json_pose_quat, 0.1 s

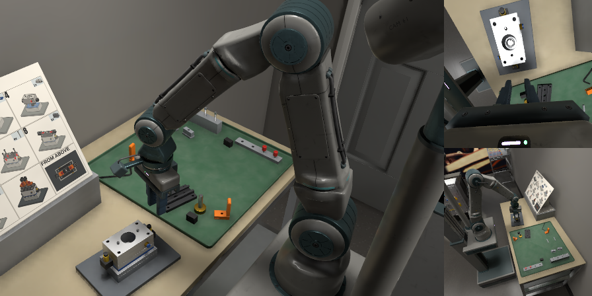R 414 84 140, 0 0 -100, 96 -26 0, 26. Base. Camera -101 662 922, 41 -67 -62, -81 -58 8
{"arm": {"position": [0.414, 0.084, 0.140], "rotation": [0.001, 0.795, 0.606, 0.002], "gripper": 0.026}, "base": [0.000, 0.000, 0.000]}

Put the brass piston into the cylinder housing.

{"arm": {"position": [0.412, 0.038, 0.145], "rotation": [0.001, 0.872, 0.490, 0.001]}}
